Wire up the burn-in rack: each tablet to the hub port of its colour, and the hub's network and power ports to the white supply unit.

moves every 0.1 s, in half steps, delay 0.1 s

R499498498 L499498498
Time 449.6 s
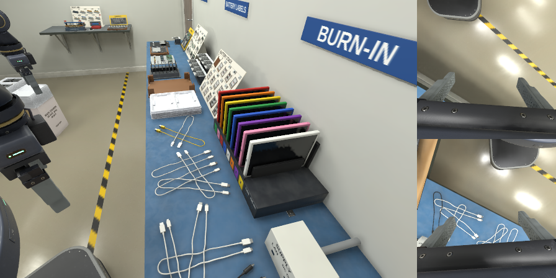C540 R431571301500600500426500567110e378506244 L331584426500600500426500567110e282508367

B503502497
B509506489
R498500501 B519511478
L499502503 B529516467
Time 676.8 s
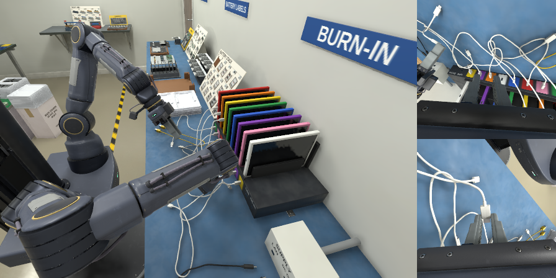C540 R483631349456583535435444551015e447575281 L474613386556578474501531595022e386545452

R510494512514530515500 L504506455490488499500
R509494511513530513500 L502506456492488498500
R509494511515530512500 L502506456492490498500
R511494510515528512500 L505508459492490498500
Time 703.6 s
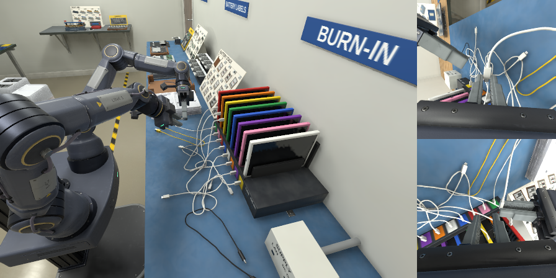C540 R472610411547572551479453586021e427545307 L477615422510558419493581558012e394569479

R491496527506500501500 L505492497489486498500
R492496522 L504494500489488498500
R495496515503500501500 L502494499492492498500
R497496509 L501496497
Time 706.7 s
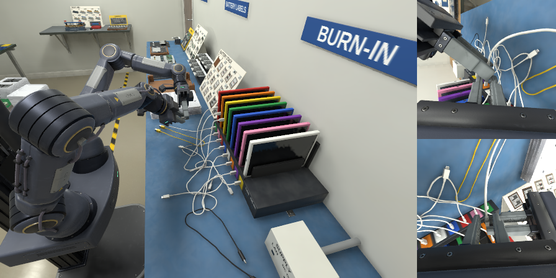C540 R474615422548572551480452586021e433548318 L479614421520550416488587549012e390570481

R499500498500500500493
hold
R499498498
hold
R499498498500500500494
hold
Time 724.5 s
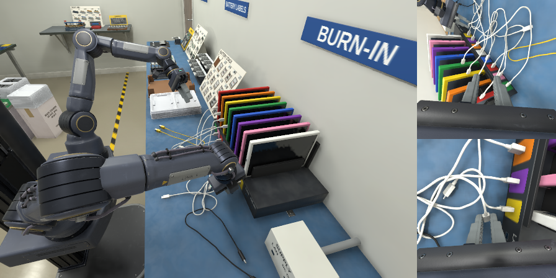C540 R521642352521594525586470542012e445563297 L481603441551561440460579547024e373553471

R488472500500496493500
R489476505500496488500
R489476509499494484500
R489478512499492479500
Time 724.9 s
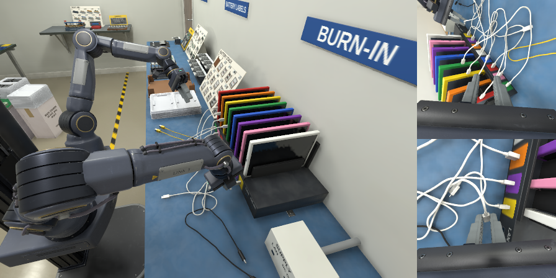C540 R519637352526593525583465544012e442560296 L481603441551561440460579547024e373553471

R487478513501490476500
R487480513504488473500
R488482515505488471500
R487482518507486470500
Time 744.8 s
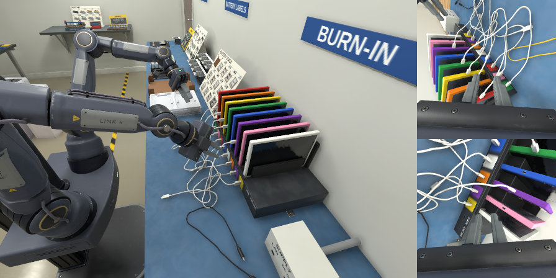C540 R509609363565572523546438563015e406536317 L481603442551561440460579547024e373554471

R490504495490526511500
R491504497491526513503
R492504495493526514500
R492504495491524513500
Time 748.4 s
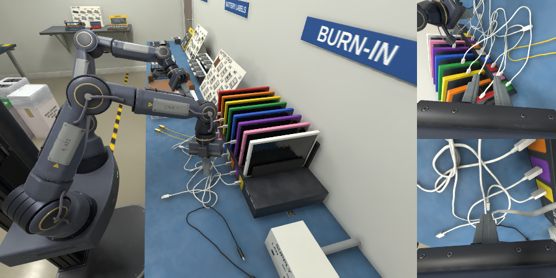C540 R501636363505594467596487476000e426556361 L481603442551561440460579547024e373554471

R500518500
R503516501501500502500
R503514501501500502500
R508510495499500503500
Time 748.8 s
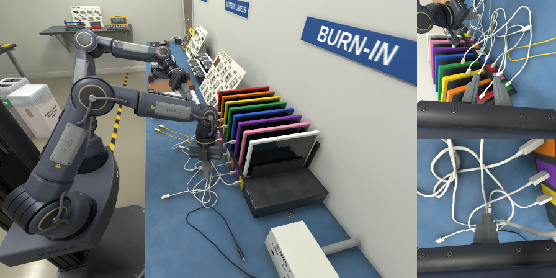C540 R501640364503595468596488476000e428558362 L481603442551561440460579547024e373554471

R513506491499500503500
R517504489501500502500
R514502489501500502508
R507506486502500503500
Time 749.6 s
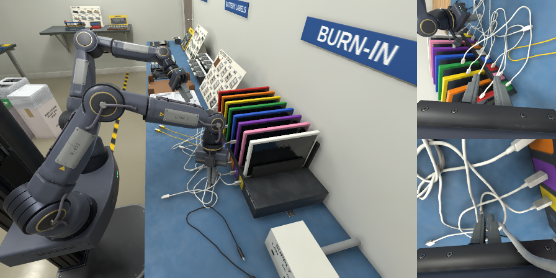C540 R505645360500595469597492476010e433561361 L481603442551561440460579547024e373554471

R493508497
R493504497
R493502497
R495502496
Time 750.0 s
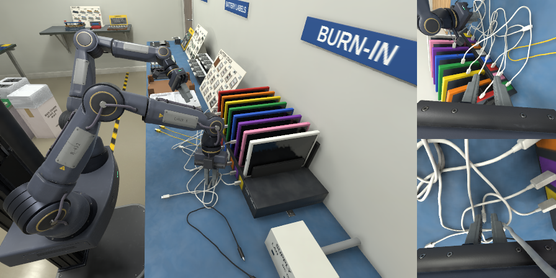C540 R504647360500595468597492476015e433561361 L481603442551561440460579547024e373554471

R495502496
R495502496
R496504498
R498506497
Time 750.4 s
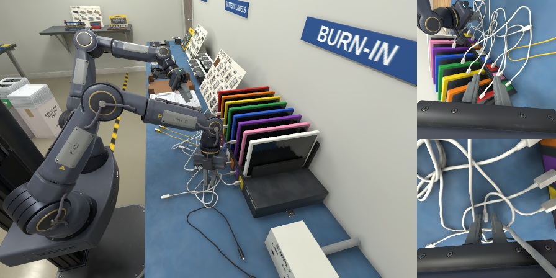C540 R503647360500595468597492476015e433561361 L481603442551561440460579547024e373554471

R498508497
R498508497
R499508498
R499504498
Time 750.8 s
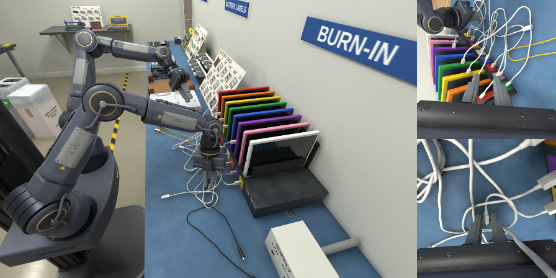C540 R503649360500595468597492476015e433561361 L481603442551561440460579547024e373554471

R498502497
hold
hold
hold
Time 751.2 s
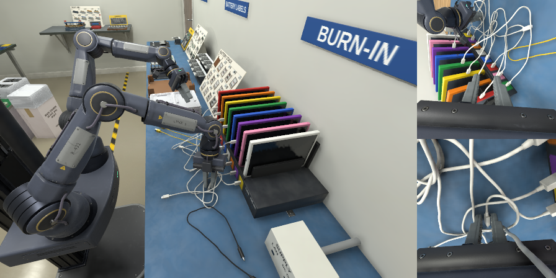C540 R503650360500595468597492476015e433561361 L481603442551561440460579547024e373554471

R499500498500500500494
hold
hold
hold
R499498498500500500497
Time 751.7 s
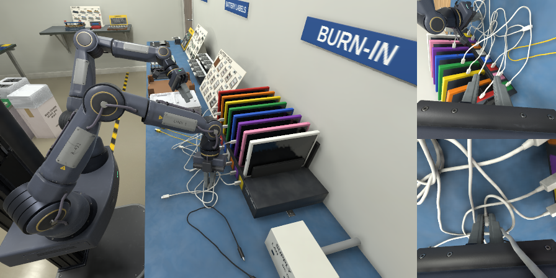C540 R503650360500595468597492476008e433562361 L481603442551561440460579547024e373554471

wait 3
R499498498500500500497
hold
hold
R496484498
R495468496501500502500
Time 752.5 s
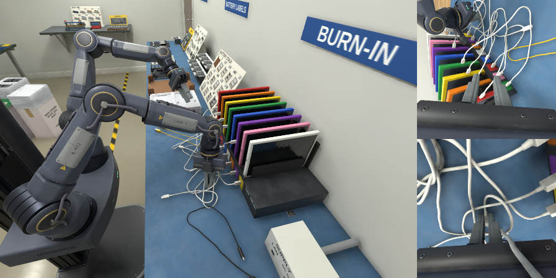C540 R503650360500595468597492476006e433562362 L481603442551561440460579547024e373554471

R496450498
R497444499
R497446502500496500500
R498458504500490500500
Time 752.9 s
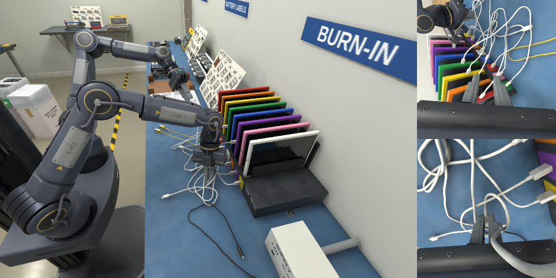C540 R502639360499595469597493476006e430558359 L481603442551561440460579547024e373554471

R497464507500482500500
R495466510500474500500
R493470512501468502500
R494474513501466502500
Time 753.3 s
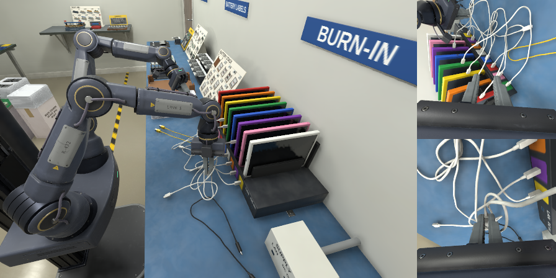C540 R502632361503595469599493488006e428555357 L481603442551561440460579547024e373554471

R497476514501466502500
R496478517498466501500
R496480517498468501500
R495482515501472502500
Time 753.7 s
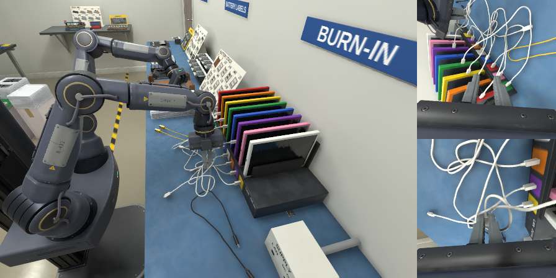C540 R501628365510595470599494514006e424552355 L481603442551561440460579547024e373554471

R497482514501472502500
R497482514501472502500
R497484514501472502500
R498484516498472501500
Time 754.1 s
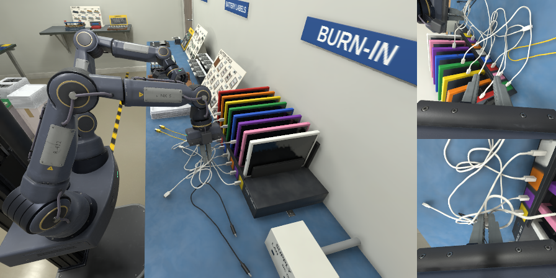C540 R501624369515595473593496537006e422549352 L481603442551561440460579547024e373554471

R498484516498472501500
R498486516499472503500
R500486514501472502500
R499486513500472500500
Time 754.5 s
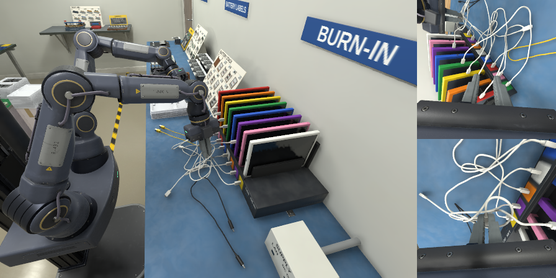C540 R501621372519595476584497554006e421548351 L481603442551561440460579547024e373554471

R499486513498472501500
R500486514498472501500
R501488516500472500500
R501490516501472502500
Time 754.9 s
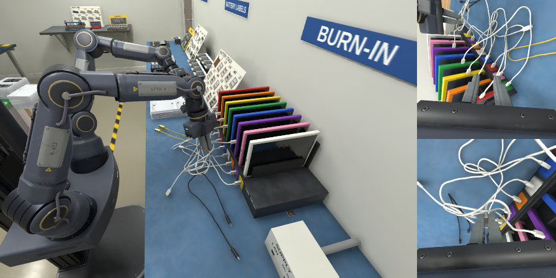C540 R501618376524595480569498572006e420547349 L481603442551561440460579547024e373554471

R501490516499472503500
R501490513500472500500
R501490513500472500500
R503492515500472500500
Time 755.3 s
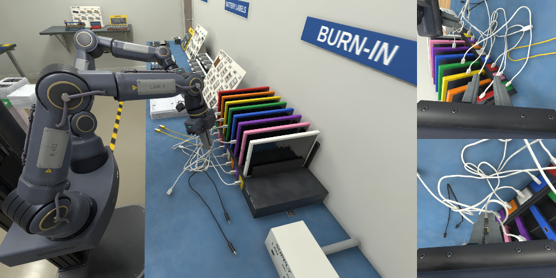C540 R502617379526595484554499584006e421546348 L481603442551561440460579547024e373554471

R504492517500472500500
R503494515500472500500
R504494517500470500500
R506494517500468500500
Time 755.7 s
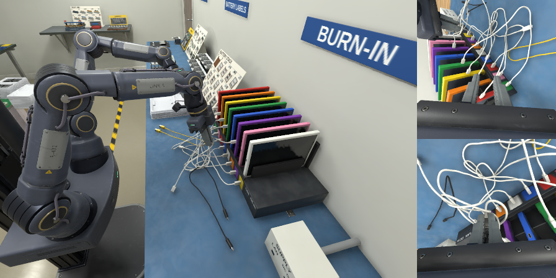C540 R503616383529595489535500594006e421546346 L481603442551561440460579547024e373554471

R507496519502468499500
R510496520502468499500
R511496521500468500500
R514496522500468500500
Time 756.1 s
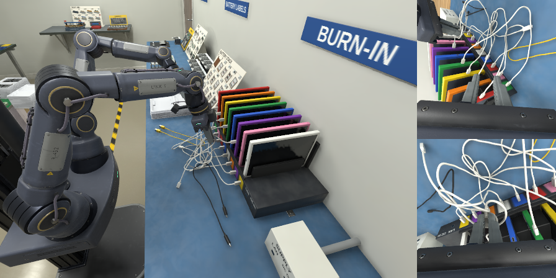C540 R505615387531595496512500599006e423546344 L481603442551561440460579547024e373554471

R515496519500470500500
R517496515502474499500
R519496514503478501500
R522496512500482500500
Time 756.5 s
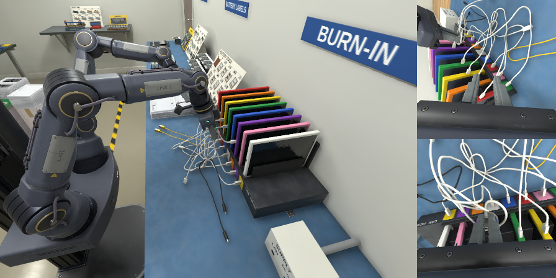C540 R508615391531595503490500599006e427548344 L481603442551561440460579547024e373554471

R526498512500486500500
R533500510500490500500
R530500509502492499500
R523500506502494499500
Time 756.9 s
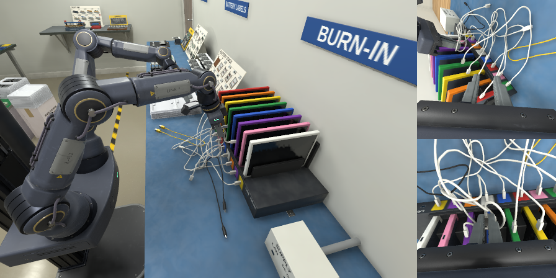C540 R515615394530595507479500598006e433553345 L481603442551561440460579547024e373554471

R513498501
hold
hold
R497498499
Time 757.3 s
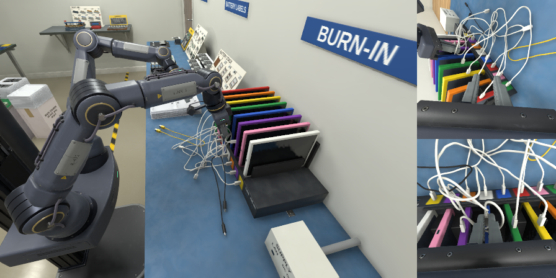C540 R518615395530595508476499597006e436555346 L481603442551561440460579547024e373554471

hold
hold
hold
R491494497500506500500
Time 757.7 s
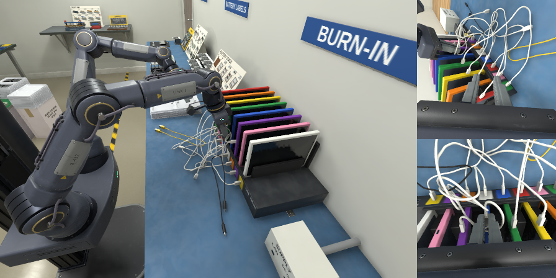C540 R518615395530595508476499597006e435555346 L481603442551561440460579547024e373554471

R484488494500512500500
R479484490500518500500
R477482486500524500500
R479484490500526500500
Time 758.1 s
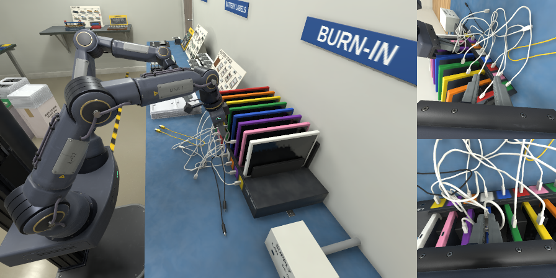C540 R515613394531595505484500599006e433553346 L481603442551561440460579547024e373554471

R483486492500526500500
R486488493500526500500
R487486491500528500500
R487488491500530500500
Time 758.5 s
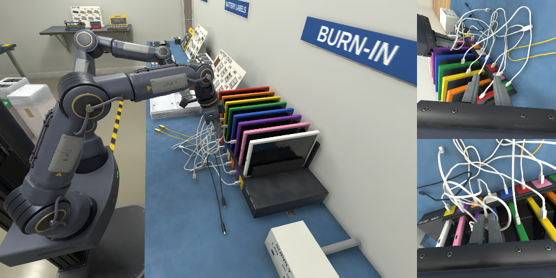C540 R512611393531595499504500600006e429551348 L481603442551561440460579547024e373554471

R489488490500532500500
R489490490500530500500
R490490492500532500500
R490488492501530502500
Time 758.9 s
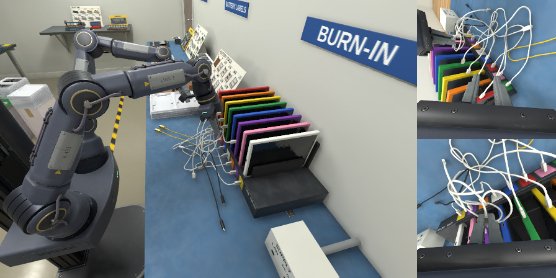C540 R510608391530595491529500596006e427552351 L481603442551561440460579547024e373554471

R492488491501530502500
R493488493500528500500
R493486493500528500500
R493484493500528500500
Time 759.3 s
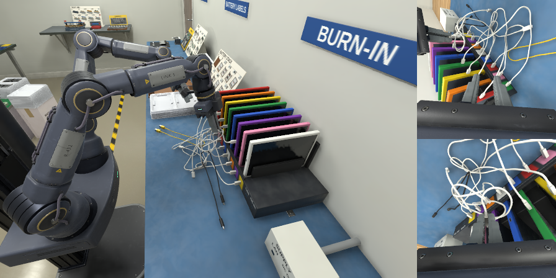C540 R508607390527595486547500588006e428553354 L481603442551561440460579547024e373554471

R495484492500530500500
R496484493500530500500
R496482491500530500500
R495484492500528500500
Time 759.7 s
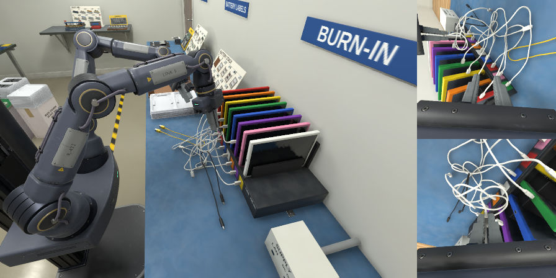C540 R507603389523595479567500574006e429556357 L481603442551561440460579547024e373554471

R495484492500526500500
R496486493500522500500
R497488495500520500500
R497490495500514500500
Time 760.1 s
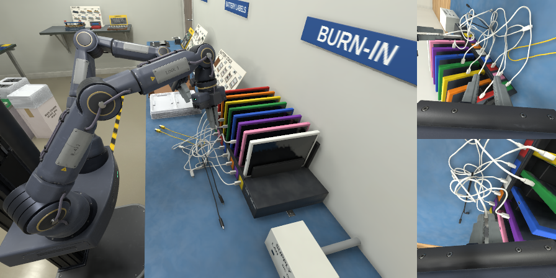C540 R507600388519595476579500562006e431558359 L481603442551561440460579547024e373554471

R498494497500508500500
hold
R498498497500502500500
hold
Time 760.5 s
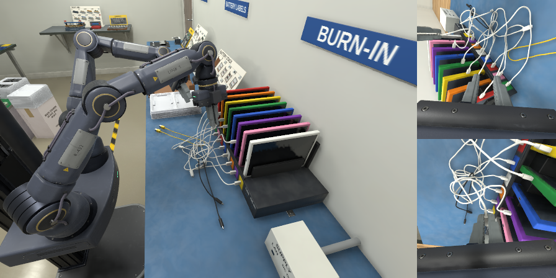C540 R507599388517595474583500556006e433560360 L481603442551561440460579547024e373554471

hold
hold
hold
R500500496
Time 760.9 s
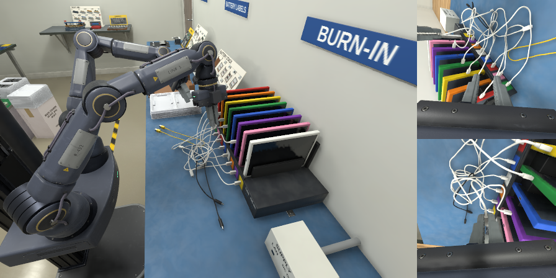C540 R507599388517595474583500556006e433560360 L481603442551561440460579547024e373554471

hold
hold
hold
hold
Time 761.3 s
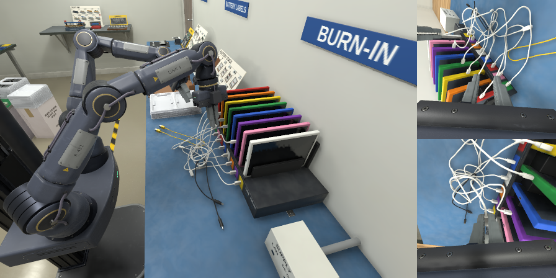C540 R507599387517595474583500556006e433560360 L481603442551561440460579547024e373554471

hold
R496498498502498499500
R497498499502494499500
R498498501500486500500
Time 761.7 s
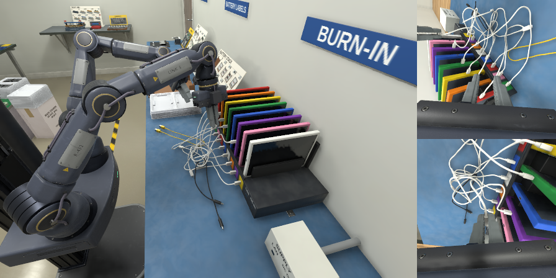C540 R507599387517595474583500556006e432560360 L481603442551561440460579547024e373554471

R499500503500482500500
R498500504500478500500
R499500506500472500500
R499500506500468500500
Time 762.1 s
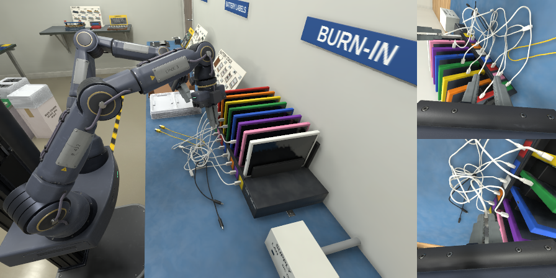C540 R507599388521595477575500566006e431558359 L481603442551561440460579547024e373554471

R498500504500468500500
R499502506502466499500
R499502506502464499500
R500502504500464500500
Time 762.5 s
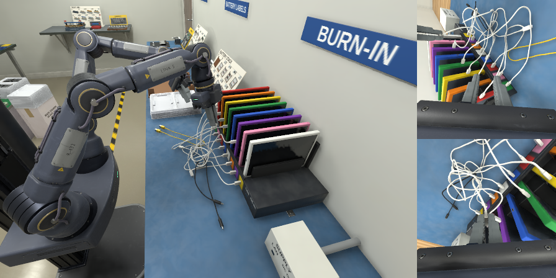C540 R507600390526595482557500582006e428554356 L481603442551561440460579547024e373554471

R500502504500466500500
R502504503500468500500
R502504503500468500500
R504508502500468500500
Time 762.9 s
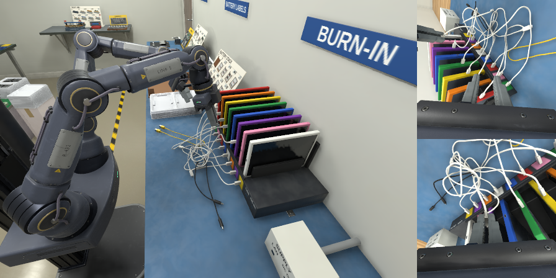C540 R507601392529595489534500594006e427551352 L481603442551561440460579547024e373554471

R507510503502466499500
R509514503502466499500
R512516504500464500500
R515520505500466500500
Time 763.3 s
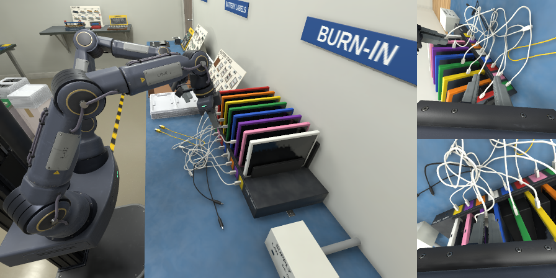C540 R509604393531595498506500600006e428550347 L481603442551561440460579547024e373554471

R517524504500470500500
R517522504500474500500
R517522504500478500500
R521524503502486499500
